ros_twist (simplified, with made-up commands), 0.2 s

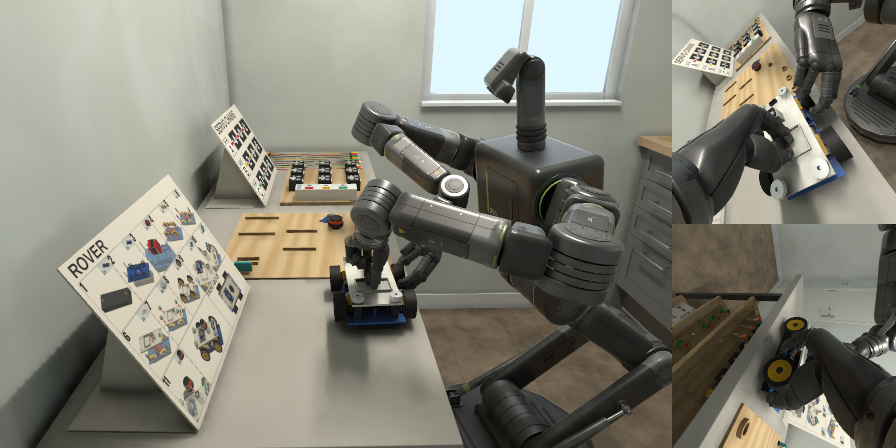R 393 113 43, 72 -9 -69, 13 99 0, 68, tips 15 5 124, 24 88 125, 6 88 125, -10 40 65, -22 39 59. L 480 196 81, 0 -1 -100, 12 99 -1, 5, tips 15 -37 124, 24 -56 125, 6 -57 125, -10 -40 66, -21 -39 59. Base. Camera 720 1029 551, -18 -91 -38, -98 20 0

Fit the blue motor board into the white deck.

right_twist: {linear: {x: 0.000, y: 0.000, z: 0.000}, angular: {x: 0.00, y: 0.00, z: 0.00}}
right_gripper: {position: 0.068}
right_thumb: {thumb_x: 0.000, thumb_y: 0.000, thumb_z: 0.000}
right_index: {index_x: 0.000, index_y: 0.000, index_z: 0.000}
right_middle: {middle_x: 0.000, middle_y: 0.000, middle_z: 0.000}
right_ring: {ring_x: 0.000, ring_y: 0.000, ring_z: 0.000}
right_little: {little_x: 0.000, little_y: 0.000, little_z: 0.000}
left_twist: {linear: {x: 0.000, y: 0.000, z: 0.000}, angular: {x: 0.00, y: 0.00, z: 0.00}}
left_gripper: {position: 0.009}
left_thumb: {thumb_x: 0.008, thumb_y: -0.003, thumb_z: 0.002}
left_index: {index_x: 0.000, index_y: 0.000, index_z: 0.000}
left_middle: {middle_x: 0.000, middle_y: 0.000, middle_z: 0.000}
left_ring: {ring_x: 0.000, ring_y: 0.000, ring_z: 0.000}
left_little: {little_x: 0.000, little_y: 0.000, little_z: 0.000}
cmd_vel: {linear: {x: 0.000, y: 0.000}, angular: {z: 0.00}}
